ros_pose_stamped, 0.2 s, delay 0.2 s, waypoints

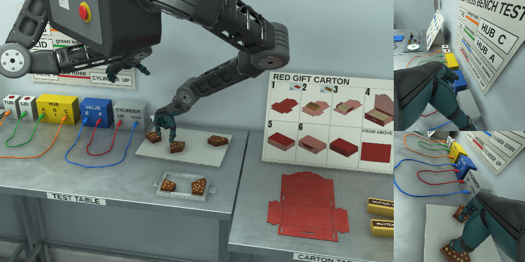R 241 97 60, -7 -1 -100, -3 100 -1, 30, tips 15 16 124, 15 78 125, 6 44 74, -10 41 66. L 213 240 254, 56 27 -78, 57 -81 13, 96, tips 15 12 123, 21 -106 124, 4 -106 125, -13 -107 122. Base. Camera -627 -1074 920, 57 65 -50, 76 -66 0
right_pose: {position: {x: 0.2406, y: 0.0965, z: 0.0597}, orientation: {x: 0.016, y: -0.999, z: 0.004, w: 0.036}}
right_gripper: {position: 0.0299}
right_thumb: {thumb_x: 0.0146, thumb_y: 0.0160, thumb_z: 0.1240}
right_index: {index_x: 0.0152, index_y: 0.0780, index_z: 0.1250}
right_middle: {middle_x: 0.0064, middle_y: 0.0437, middle_z: 0.0739}
right_ring: {ring_x: -0.0097, ring_y: 0.0406, ring_z: 0.0660}
left_pose: {position: {x: 0.2130, y: 0.2400, z: 0.2536}, orientation: {x: -0.893, y: -0.306, z: -0.328, w: 0.039}}
left_gripper: {position: 0.0960}
left_thumb: {thumb_x: 0.0150, thumb_y: 0.0120, thumb_z: 0.1231}
left_index: {index_x: 0.0211, index_y: -0.1057, index_z: 0.1242}
left_middle: {middle_x: 0.0040, middle_y: -0.1062, middle_z: 0.1253}
left_ring: {ring_x: -0.0125, ring_y: -0.1069, ring_z: 0.1215}
base: {forward: 0.0000, left: 0.0000, turn_left: 0.000}

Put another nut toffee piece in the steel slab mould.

right_pose: {position: {x: 0.2611, y: 0.1676, z: 0.0658}, orientation: {x: -0.097, y: -0.990, z: -0.009, w: 0.104}}
right_gripper: {position: 0.0298}
right_thumb: {thumb_x: 0.0147, thumb_y: 0.0157, thumb_z: 0.1240}
right_index: {index_x: 0.0152, index_y: 0.0780, index_z: 0.1249}
right_middle: {middle_x: 0.0064, middle_y: 0.0432, middle_z: 0.0735}
right_ring: {ring_x: -0.0097, ring_y: 0.0401, ring_z: 0.0651}
left_pose: {position: {x: 0.2126, y: 0.2401, z: 0.2542}, orientation: {x: -0.893, y: -0.303, z: -0.330, w: 0.041}}
base: {forward: -0.0001, left: 0.0002, turn_left: 0.000}
